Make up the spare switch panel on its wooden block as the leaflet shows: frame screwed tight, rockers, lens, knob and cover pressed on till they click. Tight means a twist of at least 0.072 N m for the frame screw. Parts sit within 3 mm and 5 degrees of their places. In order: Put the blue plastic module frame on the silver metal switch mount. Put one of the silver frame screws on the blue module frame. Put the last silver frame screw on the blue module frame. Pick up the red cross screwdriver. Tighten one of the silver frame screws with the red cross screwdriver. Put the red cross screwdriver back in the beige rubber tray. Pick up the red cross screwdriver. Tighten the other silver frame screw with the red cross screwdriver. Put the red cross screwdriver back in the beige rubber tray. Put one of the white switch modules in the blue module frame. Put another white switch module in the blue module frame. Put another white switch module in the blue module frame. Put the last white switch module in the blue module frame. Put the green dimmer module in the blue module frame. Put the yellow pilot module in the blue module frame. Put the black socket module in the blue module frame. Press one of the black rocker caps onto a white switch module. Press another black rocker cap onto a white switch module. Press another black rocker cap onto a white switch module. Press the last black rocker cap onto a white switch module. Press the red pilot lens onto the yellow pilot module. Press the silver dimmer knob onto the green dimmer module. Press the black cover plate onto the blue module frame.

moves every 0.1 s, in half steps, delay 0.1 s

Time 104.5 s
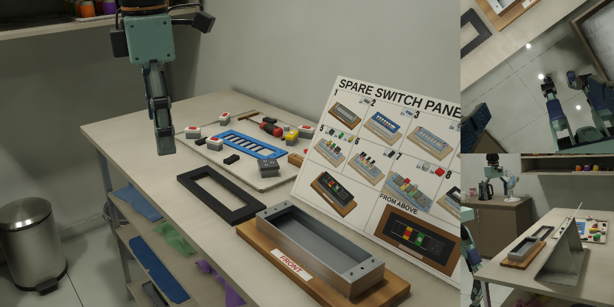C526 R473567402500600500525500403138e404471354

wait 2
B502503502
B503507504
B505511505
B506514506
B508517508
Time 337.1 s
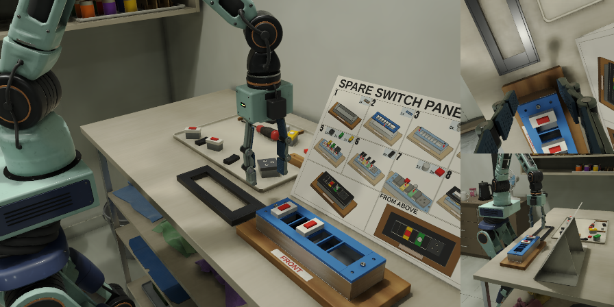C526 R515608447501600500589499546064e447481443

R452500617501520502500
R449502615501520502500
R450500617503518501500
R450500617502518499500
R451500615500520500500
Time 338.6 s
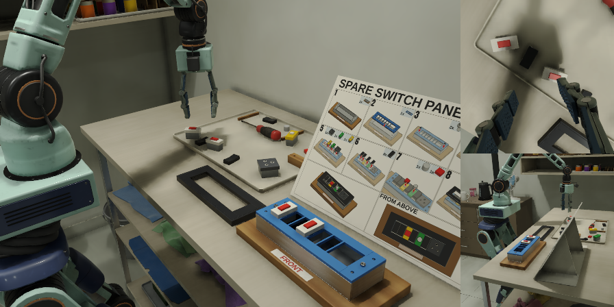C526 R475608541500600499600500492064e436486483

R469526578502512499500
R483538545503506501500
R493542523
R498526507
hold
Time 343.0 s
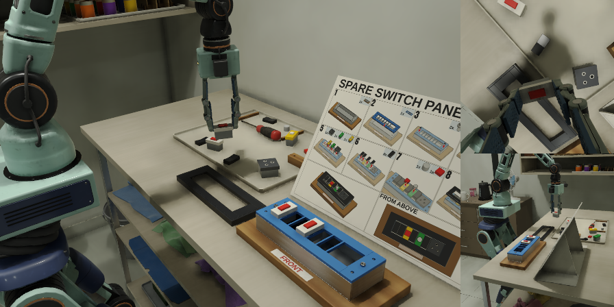C526 R495601496500600500599500517048e435477461

R549500385499482498500
R551500385499480498500
R551500385498480501500
R549500385498482501500
R549500387499482498500
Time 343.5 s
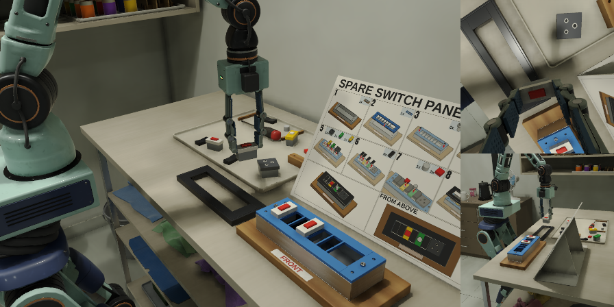C526 R508601465499600501594500535048e439477450

R549500387499482498500
R551500385497480499500
R551504385497480499500
R544508395499482498500
R538514410499484498500
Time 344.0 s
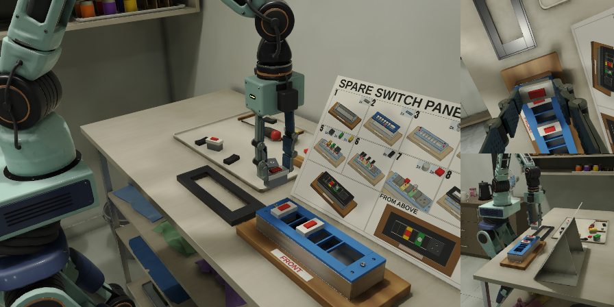C526 R522602434500600501586500551048e448481440

R529524436
R519532462
R508522485
R501508496
hold
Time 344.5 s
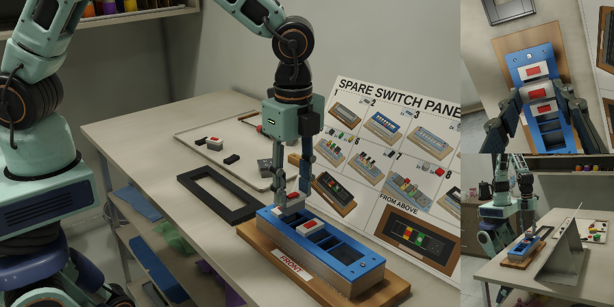C526 R527608421500600500583500555048e455487433

hold
hold
R500504500
R501508502500498500500
R501512502
R501512502
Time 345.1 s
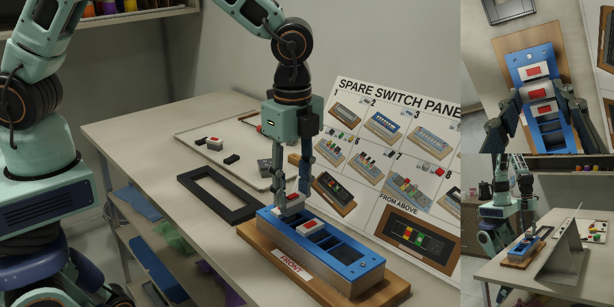C526 R527609422501600500583500556048e456487433

R500510500
R500510500e509504508
R500510500
R501510502
R500510500
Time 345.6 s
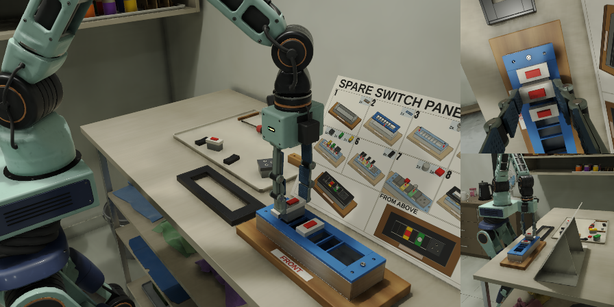C526 R527611422500600500583500556048e457488434

R500510500
R501512502
R501512502
R501512502
R501512502
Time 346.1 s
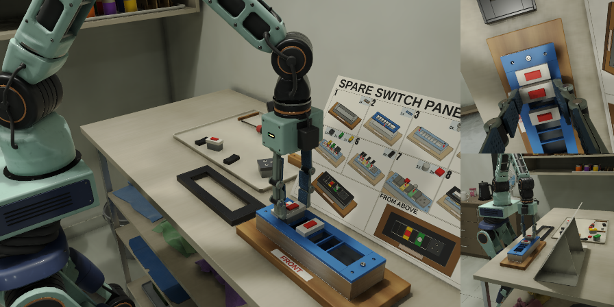C526 R527614422500600500583500556048e459489434

R501510502
R501510502
R501510502
R501510502
R501506502
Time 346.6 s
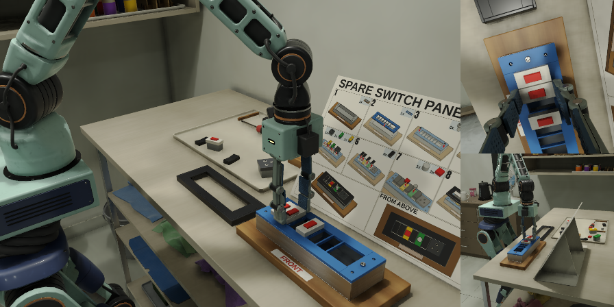C526 R527617422500600500583500556048e460490434

R500500500500500500500
hold
hold
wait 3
R500500500500500500514
R501500502500500500510
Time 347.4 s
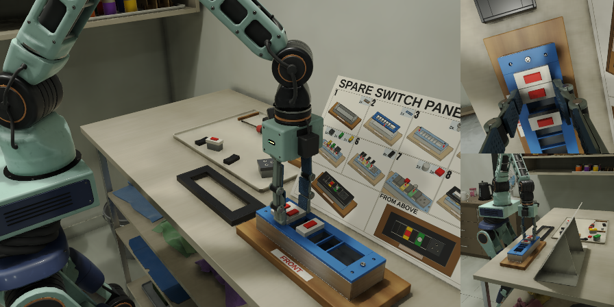C526 R527617422500600500583500556048e460490434

hold
hold
hold
R499488498
R499468498
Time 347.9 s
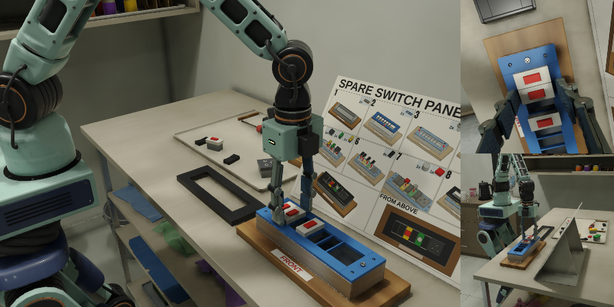C526 R527617422500600500583500556059e460490434

R493458517500502500500
R483460545500506500505
R471472579501518502500
R463486600501532502500
R460496610500538500500
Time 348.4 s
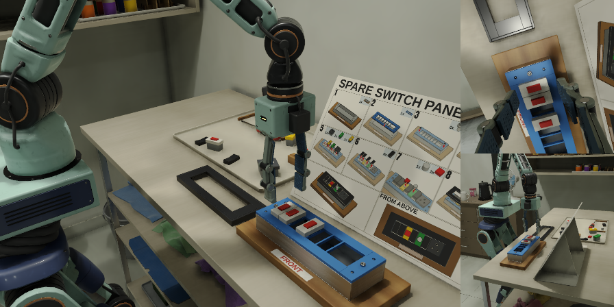C526 R523608431500600500586500550064e454485438

R459498614500538500500
R459498612501536502500
R458500610501534502500
R457502613503534501500
R458500615503534501500
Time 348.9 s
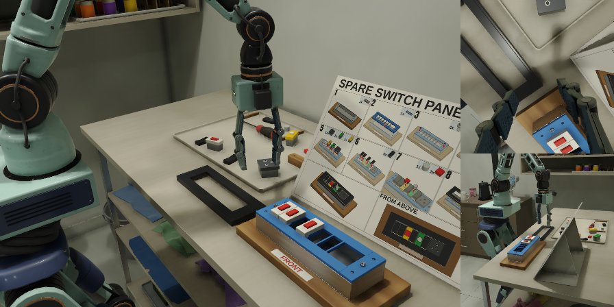C526 R513608461500600499598500518064e446481452

R459500612500534500500
R459500612500534500500
R459500612503534501500
R458500610503534501500
R459500612503534501500
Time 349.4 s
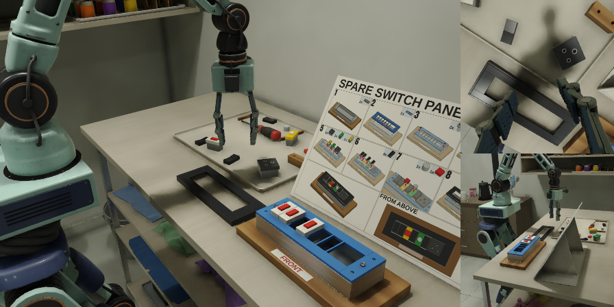C526 R501608492500600499599500486064e440480464

R458500615501536502500e483512556
R460502610500538500500
R459506612502540499500
R461514601503534501500
R468522584501524502500
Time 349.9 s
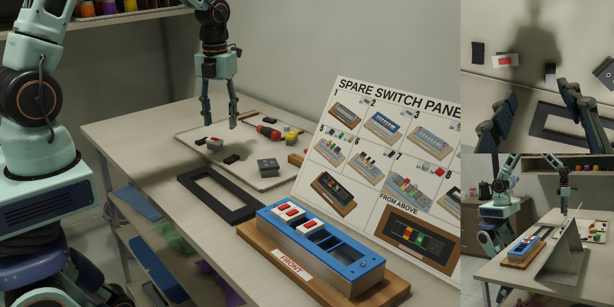C526 R490608522500600499588499453064e436484479

R477534560500514500500
R488542533502506499500
R496534514
R501516502
hold
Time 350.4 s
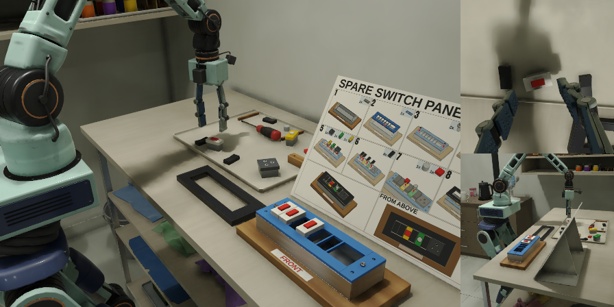C526 R485617536500600499582500442064e437490489

hold
R500502500
R503516501500502500500
R503532501
R502538499
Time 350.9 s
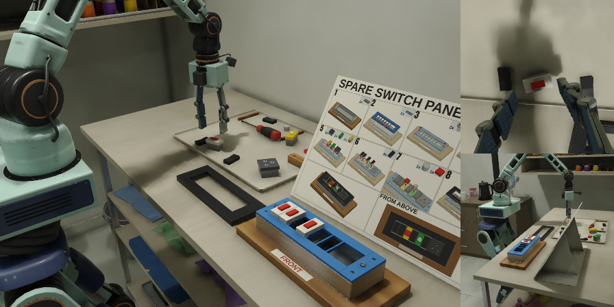C526 R485619536500600500582500442064e438491489

R502536499
R500524500
R500516500
hold
R500502500
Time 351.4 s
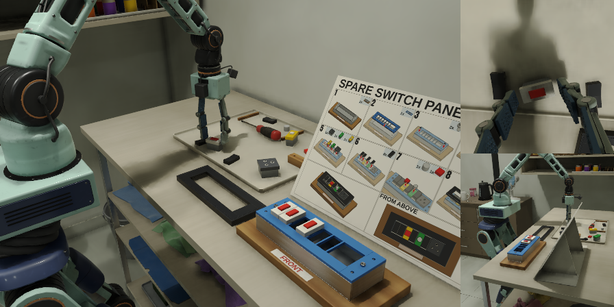C526 R485626536500600500581500442064e441494492

R500500500502500499477
hold
hold
hold
hold
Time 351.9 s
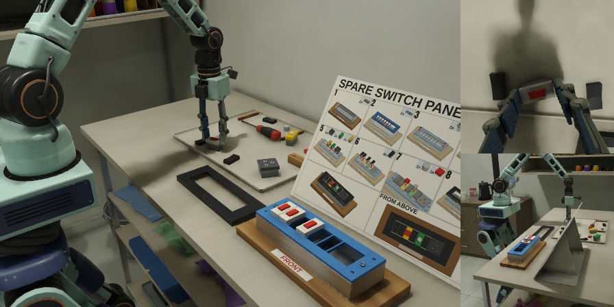C526 R486627536500600501581500442049e441494492

hold
hold
hold
R500474500
R499444498
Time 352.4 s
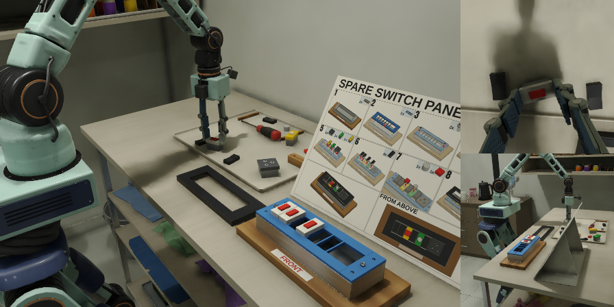C526 R485626536500600500581500442048e441494492

R503420491
R510414478498502501500
R522420451498516501500
R533434422498532501500
R541458400501544502500
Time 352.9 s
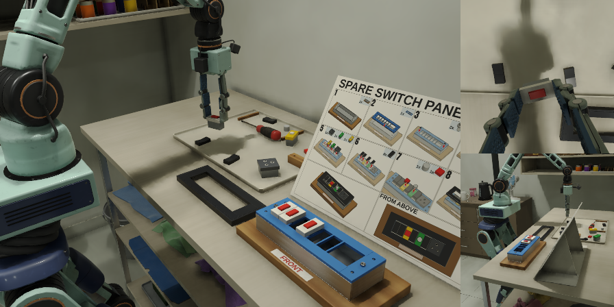C526 R489606528501600500576500435048e435485482

R545478393501550502500
R545492386498550501500
R547500386498548501500
R549500385498546501500
R547500388498546501500
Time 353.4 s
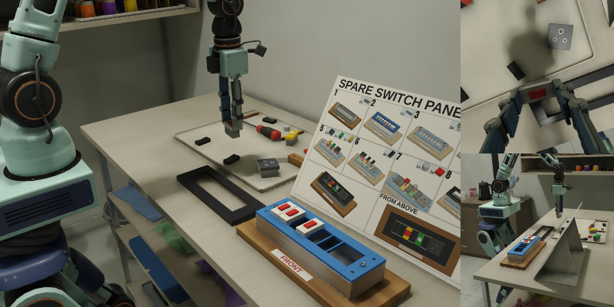C526 R501601499500600501540501409048e435480471

R546500388497546499500
R545502386497546499500
R547502386500546500500e527508487
R549500385500546500500
R549500387500548500500
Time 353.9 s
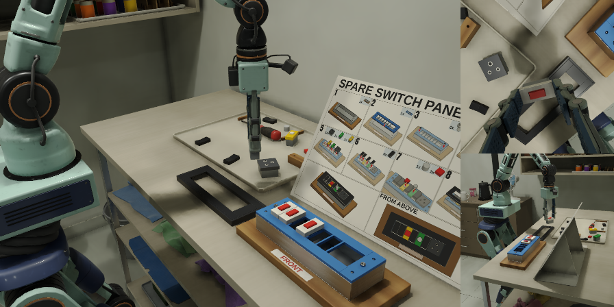C526 R513601468500600501498501400048e441480464

R546500388498546501500
R547500386497546499500
R547500386499546498500
R546500388499546498500
R547500386500548500500
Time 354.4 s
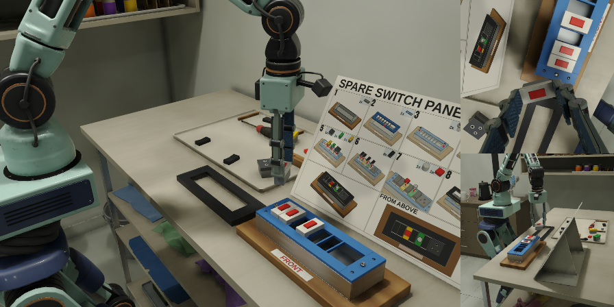C526 R526601437500600500455500411048e452485459

R547502388498548501500
R547504388497550499500
R541508400499546498500
R535514413499540498500
R524526438499524498500
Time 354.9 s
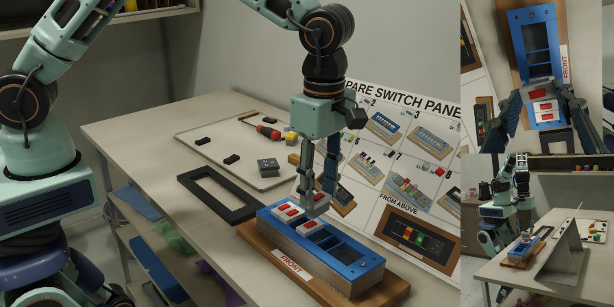C526 R538602408499600500421500439048e467496449

R515532463
R508522485
hold
hold
hold
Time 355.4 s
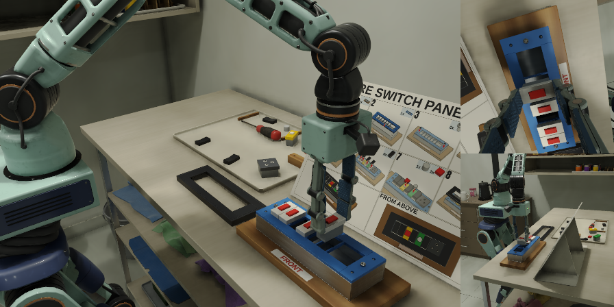C526 R541608401500600500417500444048e473502444

R500500500
R500504500
R500508500
R499510498
R499510498
R500510500
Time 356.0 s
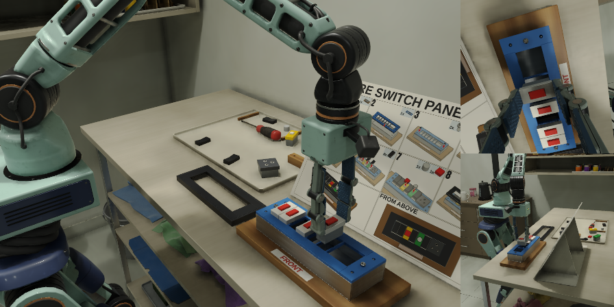C526 R541609401500600500417500444048e473503444

R500512500
R500512500
R500510500
R500510500
R500510500
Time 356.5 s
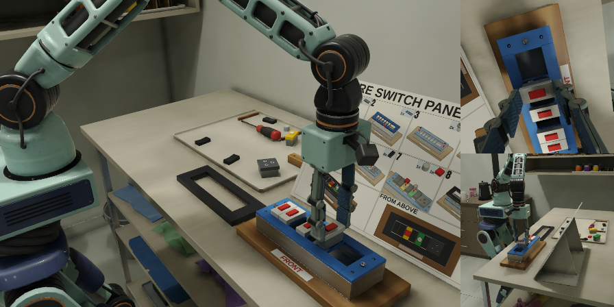C526 R541612401500600500417500444048e474504444

R499512503
R499510503
R499510503
R501510502
R501512502
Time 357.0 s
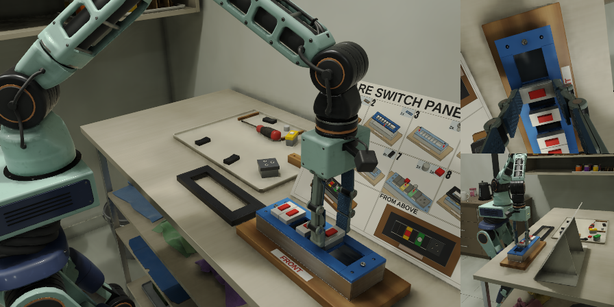C526 R541615400500600500417500444048e475505444

R499510503
R498510501
R499510503
hold
R500500500500500500500
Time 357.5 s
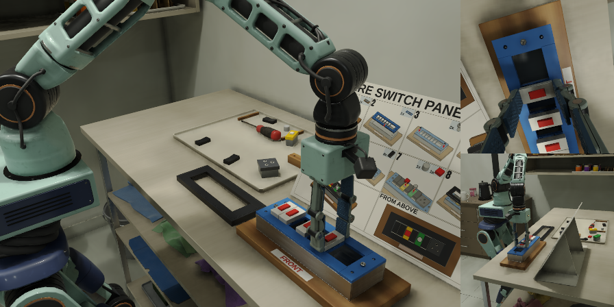C526 R541617400500600499417500444048e476506444

hold
hold
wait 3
R500500500500500500514
R501500502501500502510
hold
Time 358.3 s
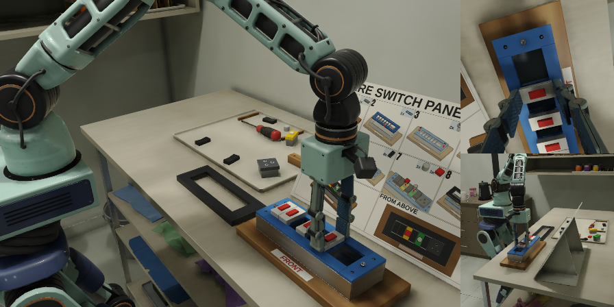C526 R541617401500600499417500444052e476506444

hold
hold
R499486498
R497466499
R485456520500498500500
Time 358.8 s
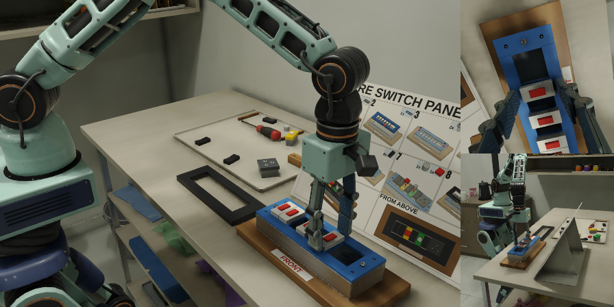C526 R541615400500600500417499444059e476506444

R469462548500494500505
R453476576500486500500
R440488593500478500500
R434496601500474500500
R433498604501476502500
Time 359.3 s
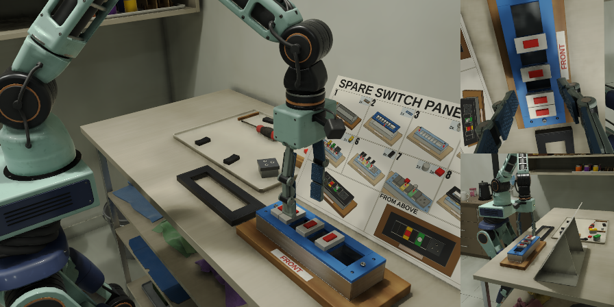C526 R529608418501600500425500434064e464494452

R433500604501476502500
R432500602501478502500
R432500602501478502500
R433500604501478502500
R435500605501478502500
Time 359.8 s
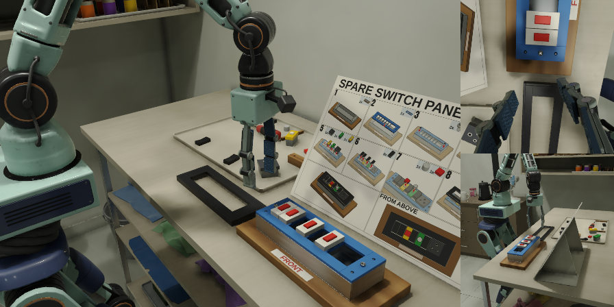C526 R511608446501600500441500419064e446482460

R440500606501476502500
R462500609500474500500
R491500614500472500500
R532500605500472500500
R568500593499474498500e538534553
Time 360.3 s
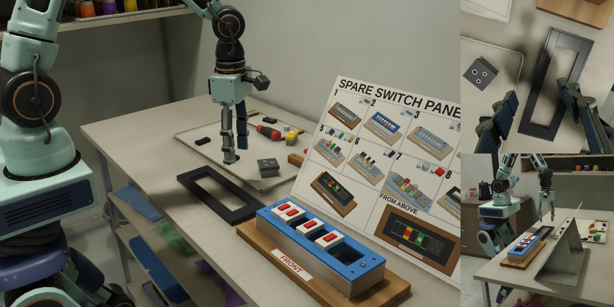C526 R502608476501600499462500408064e436479467

R591500580501476496500e550544551
R599500571501476496500
R603500565501478496500
R605500565501478496500
R603500565502478493500
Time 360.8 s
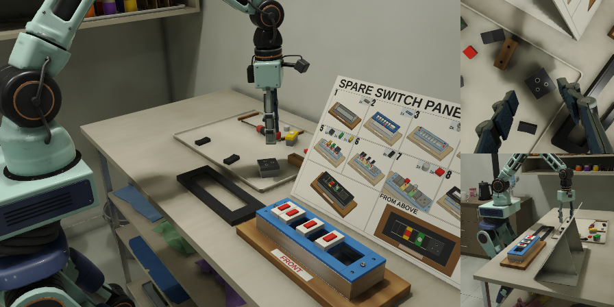C526 R527608496504600498483499401064e449491480

R603500563502478493500
R605502563502478493500
R605506563502476493500
R597512559502478493500
R583520549503482495500
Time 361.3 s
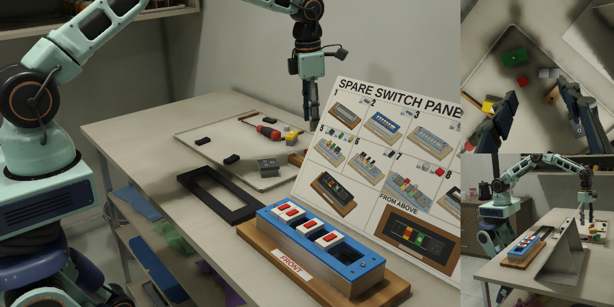C526 R555609514508600499505499400064e467513486

R559532533503490495500
R533544517
R515532506
R507512502
hold
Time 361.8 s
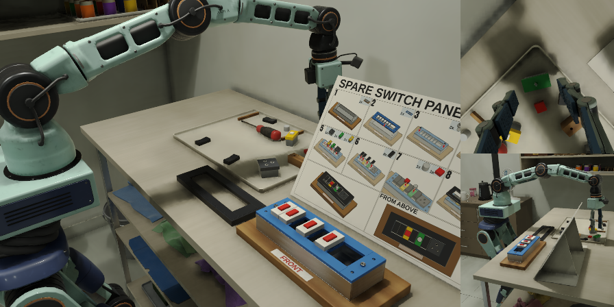C526 R565617521510599501512499401064e478534486

hold
R503518501
R505536503
R504542501
R503534501501500497500
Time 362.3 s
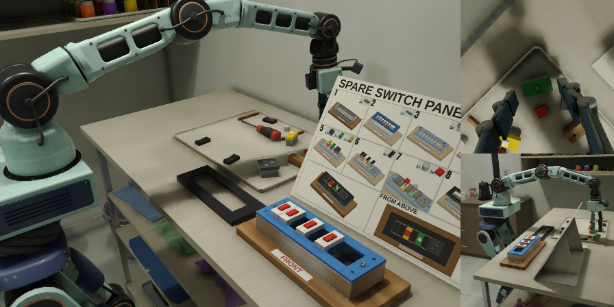C526 R566622521510599501511500401064e479537486

R500526500
R500516500
R500508500
hold
hold
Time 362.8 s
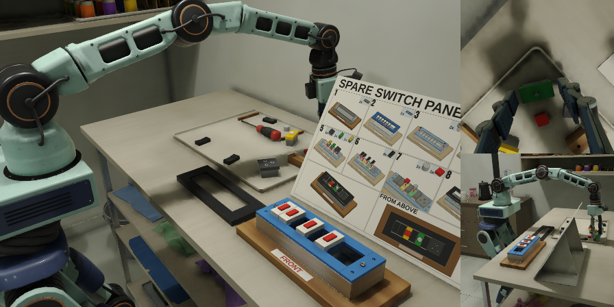C526 R566627521511599501511500401064e479538487

R500500500500500500477
hold
hold
hold
hold
hold
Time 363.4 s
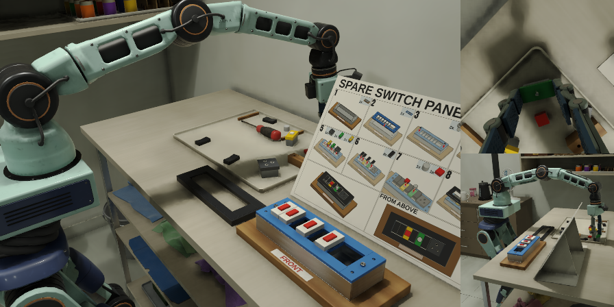C526 R566626521511599502511500401049e479538487

hold
hold
R500474500
R497446499
R492420494
R479414488498502501500
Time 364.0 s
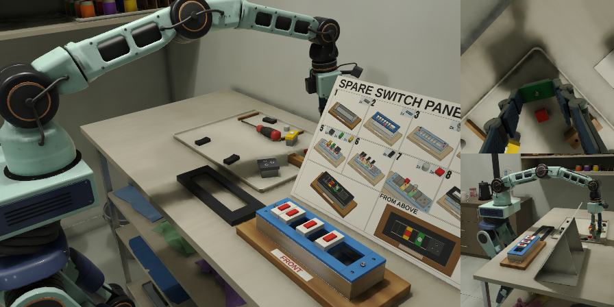C526 R566621521512599502511500401048e478535487

R456418474498508501500
R432432459501514502500
R414456444501520502500
R404478437499524503500e417398491
R394492434497526503500
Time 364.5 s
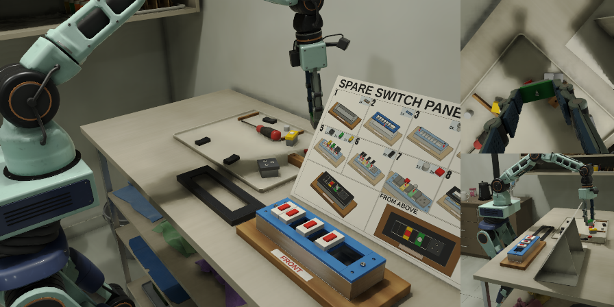C526 R553602512512599501502501400048e464508484

R394498434497524503500
R398500432499524503500
R398502432499524503500
R396500433497524503500
R397502430497522503500
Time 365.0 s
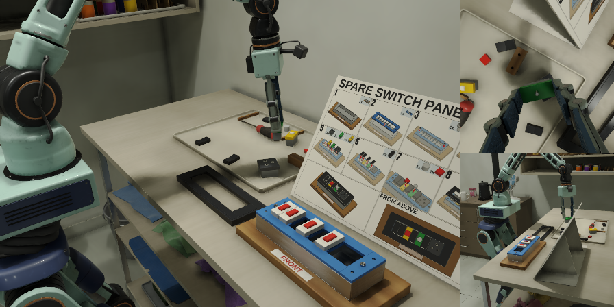C526 R525601494512599499479501402048e443486477

R404502424499524503500
R416500416499526503500
R447500402499530503500
R484500387499530503500
R523502385499528503500
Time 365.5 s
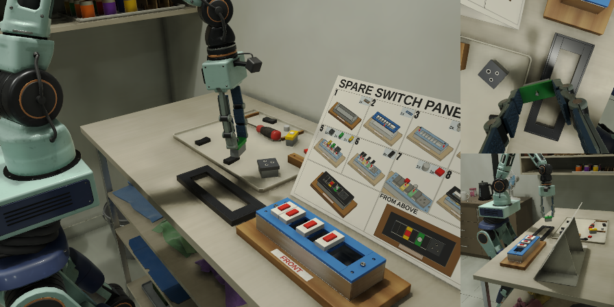C526 R501601472511599496456501410048e427475464

R550502389498526501500
R565500395498526501500
R568500398498524501500
R567500396497522499500
R568500398499522498500
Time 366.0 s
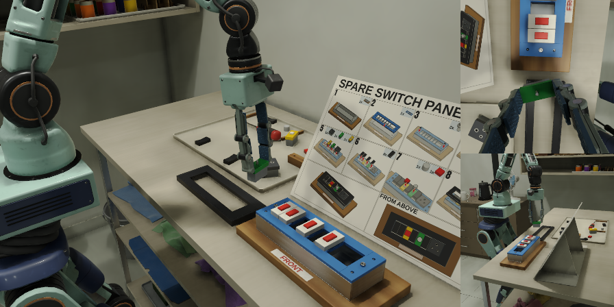C526 R513601443508599493435500424048e439479461

R568500398499524498500
R566504399499526498500
R560508407497524499500
R554512415497520499500
R538524441499512498500
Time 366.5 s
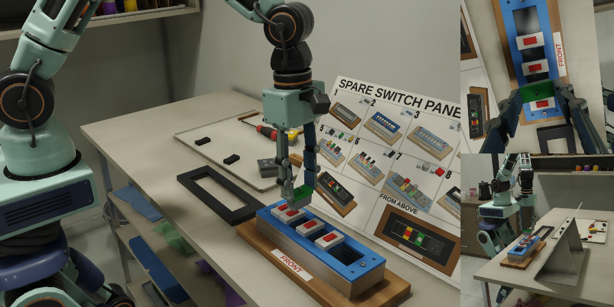C526 R531602415505599491420499440048e458489456

R522532465
R512524486
R503508497
hold
hold
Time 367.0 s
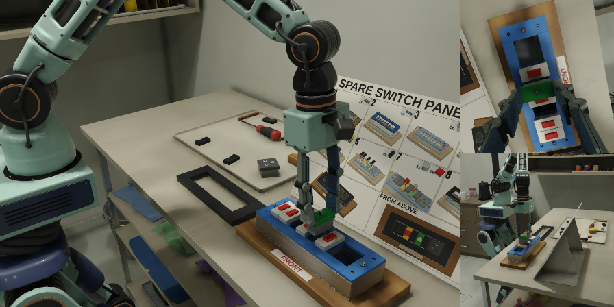C526 R537607406506599491417500444048e466496452

hold
R500504500
R500508500
R501510497
R501510497
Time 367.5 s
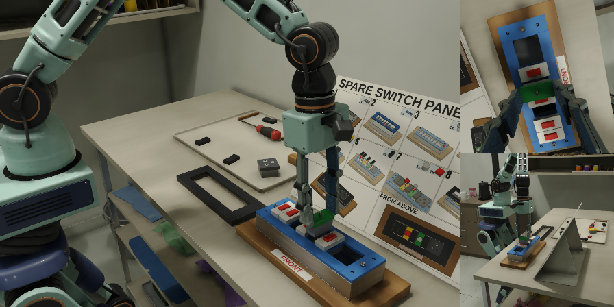C526 R537608406506599491417500444048e466496452

R500510500
R500510500499500498500
R500510500
R500510500
R500510500
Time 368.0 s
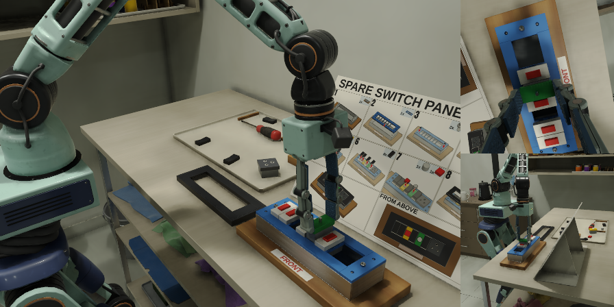C526 R537611406506599490417500444048e467497451

R500512500
R500512500
R500510500
R500510500
R500510500
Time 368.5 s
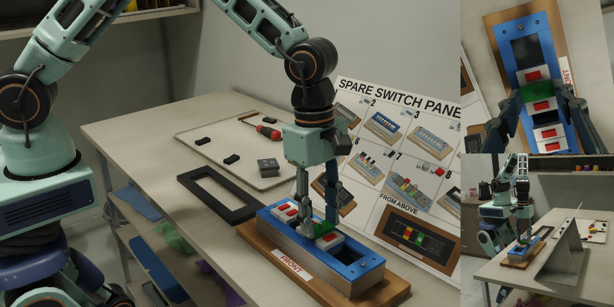C526 R537614406506599490417500444048e468498451

R500512500
R500510500
R500510500
R500510500
hold
